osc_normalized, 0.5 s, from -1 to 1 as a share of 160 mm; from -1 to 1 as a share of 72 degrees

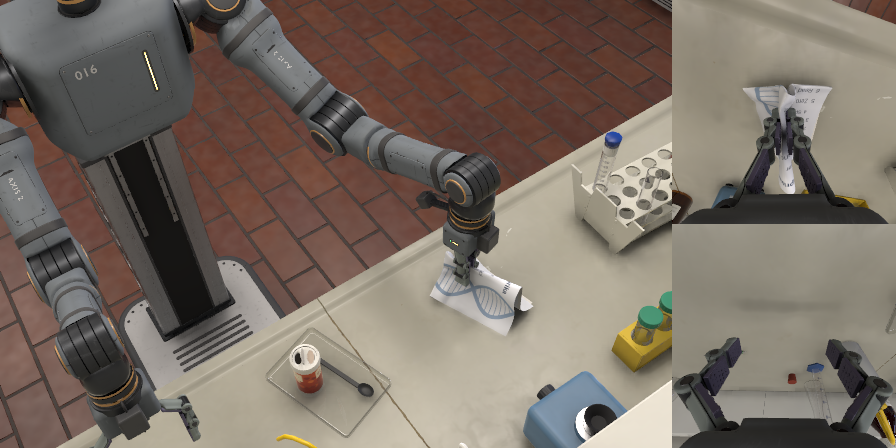R 642 -217 1016, 27 0 -96, 0 100 0, 106. L 603 358 941, 3 -2 -100, -28 96 -2, 4. Camera 1173 -160 2029, -56 28 -78, 53 84 -8

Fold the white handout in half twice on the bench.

[-0.002, 0.000, 0.001, 0.000, 0.000, 0.000, -1.00, 0.035, -0.029, 0.228, -0.096, -0.126, 0.094, 1.00]
